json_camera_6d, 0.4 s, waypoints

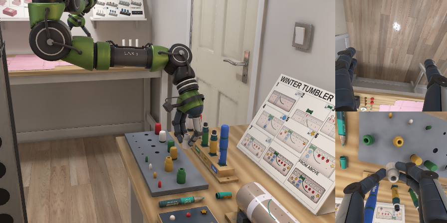R 58 82 1034, -4 93 36, -58 -32 75, 16, tips 0 -16 144, 12 16 146, -12 17 146. L -477 -364 1859, -2 94 33, -93 10 -35, 126, tips 0 75 145, 12 -74 147, -12 -74 147. Base. Camera 519, 2 -94 -33
{"right": {"position": [0.058, 0.082, 1.034], "rotation": [-0.811, 0.178, -0.558, -0.584, -0.319, 0.747], "gripper": 0.016, "thumb": [0.000, -0.016, 0.144], "index": [0.012, 0.016, 0.146], "middle": [-0.012, 0.017, 0.146]}, "left": {"position": [-0.477, -0.364, 1.859], "rotation": [0.358, 0.313, -0.879, -0.933, 0.098, -0.345], "gripper": 0.126, "thumb": [0.000, 0.075, 0.145], "index": [0.012, -0.074, 0.147], "middle": [-0.012, -0.074, 0.147]}, "base": [0.000, 0.000, 0.000]}

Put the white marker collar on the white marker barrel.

{"right": {"position": [0.053, 0.046, 1.062], "rotation": [-0.618, 0.249, -0.746, -0.784, -0.268, 0.560], "gripper": 0.001, "thumb": [0.000, -0.005, 0.140], "index": [0.012, 0.008, 0.144], "middle": [-0.012, 0.007, 0.143]}, "left": {"position": [-0.478, -0.364, 1.859], "rotation": [0.358, 0.315, -0.879, -0.933, 0.099, -0.345], "gripper": 0.126, "thumb": [0.000, 0.075, 0.145], "index": [0.012, -0.074, 0.147], "middle": [-0.012, -0.074, 0.147]}, "base": [0.000, 0.000, 0.000]}
